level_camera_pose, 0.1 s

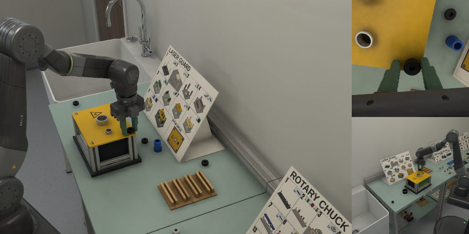R -172 900 1226, 0 100 -1, 77 0 63, 32. Base. Camera 1923, -1 57 82, 100 1 0
R457725556500600499577500563032 B500500500

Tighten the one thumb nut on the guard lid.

R457724557500600499577500564040
